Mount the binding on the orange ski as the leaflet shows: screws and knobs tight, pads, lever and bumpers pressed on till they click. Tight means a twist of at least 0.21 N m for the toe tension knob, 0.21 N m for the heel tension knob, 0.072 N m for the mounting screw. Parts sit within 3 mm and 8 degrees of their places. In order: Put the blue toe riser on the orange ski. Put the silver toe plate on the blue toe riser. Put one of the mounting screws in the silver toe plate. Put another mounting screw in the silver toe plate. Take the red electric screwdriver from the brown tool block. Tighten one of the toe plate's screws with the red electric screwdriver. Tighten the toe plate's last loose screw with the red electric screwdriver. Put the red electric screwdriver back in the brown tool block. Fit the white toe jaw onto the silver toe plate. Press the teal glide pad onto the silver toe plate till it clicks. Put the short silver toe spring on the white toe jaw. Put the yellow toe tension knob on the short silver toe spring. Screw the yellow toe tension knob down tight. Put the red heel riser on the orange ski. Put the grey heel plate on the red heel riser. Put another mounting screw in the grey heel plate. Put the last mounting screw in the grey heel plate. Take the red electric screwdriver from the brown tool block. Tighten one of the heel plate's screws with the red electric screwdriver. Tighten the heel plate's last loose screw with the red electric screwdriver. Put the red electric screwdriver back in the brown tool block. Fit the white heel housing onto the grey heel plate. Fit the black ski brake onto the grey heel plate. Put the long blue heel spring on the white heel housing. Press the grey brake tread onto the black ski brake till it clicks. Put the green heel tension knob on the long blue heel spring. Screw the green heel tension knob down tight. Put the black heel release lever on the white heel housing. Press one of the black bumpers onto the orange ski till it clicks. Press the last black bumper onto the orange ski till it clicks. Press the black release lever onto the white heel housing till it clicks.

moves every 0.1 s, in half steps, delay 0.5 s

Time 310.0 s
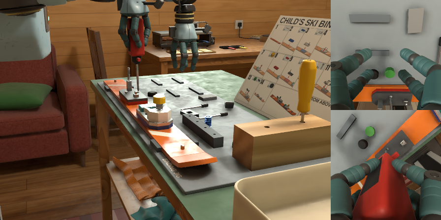C518 R479532517502600504459504409015t520485628i519516628m481517629r481481630e496484448 L516552535500600500534500406039t519528631i519472631m481472631r481528631e446495575

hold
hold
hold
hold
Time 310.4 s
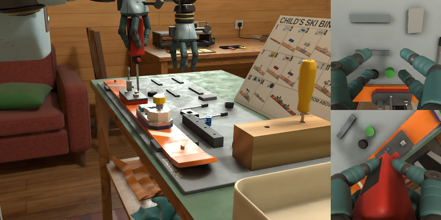C518 R479532517502600504459504409015t520485628i519516628m481517629r481481630e496484448 L516552535500600500534500406039t519528631i519472631m481472631r481528631e446495575

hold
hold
R503520505500494500500
R503514505500490500500
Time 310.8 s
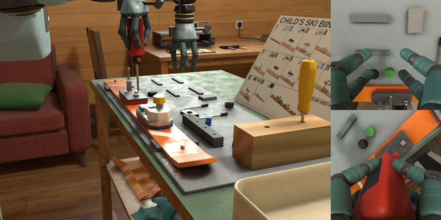C518 R479532517502600504459504409015t520485628i519516628m481517629r481481630e496484448 L516552535500600500534500406039t519528631i519472631m481472631r481528631e446495575

R503508505500486500500
R502504507500486500500
hold
R500502506
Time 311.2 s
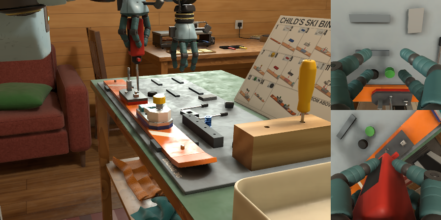C518 R479532517502600504460504409015t520485628i519516628m481517629r481481630e496484448 L516552535500600500534500406039t519528631i519472631m481472631r481528631e446495575

R499496504500502500500
R499488504500508500500
R499478504500512500500
R499474504500514500500
